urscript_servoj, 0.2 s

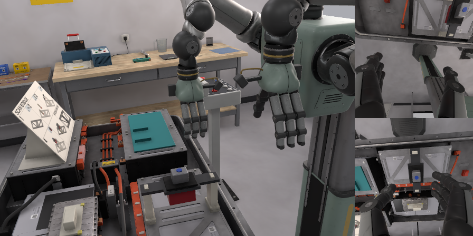R joints 125 3 -106 101 -69 31 98, 445 54 354, 0 0 -100, 0 100 0, 78, tips 0 -49 145, 23 47 147, 0 47 147, -23 47 147. L joints 164 59 -123 143 -84 48 -104, 309 275 436, 0 -1 -100, 0 -100 1, 126, tips 0 76 145, 23 -74 147, 0 -74 147, -23 -74 147. Torso joints 918. Base. Camera 637 835 741, -18 -90 -41, -97 22 -6
servoj([2.1864, 0.0561, -1.8568, 1.7622, -1.2034, 0.5496, 1.7161]) # right
rq_move(98) # right
set_thumb([0.000, -0.049, 0.145]) # right
set_index([0.023, 0.047, 0.147]) # right
set_middle([0.000, 0.047, 0.147]) # right
set_ring([-0.023, 0.047, 0.147]) # right
servoj([2.8683, 1.0360, -2.1413, 2.4998, -1.4673, 0.8300, -1.8180]) # left
rq_move(0) # left
set_thumb([0.000, 0.076, 0.145]) # left
set_index([0.023, -0.074, 0.147]) # left
set_middle([0.000, -0.074, 0.147]) # left
set_ring([-0.023, -0.074, 0.147]) # left
set_torso([0.918])
set_base([0.000, 0.000, 0.0000])

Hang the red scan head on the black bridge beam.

halt
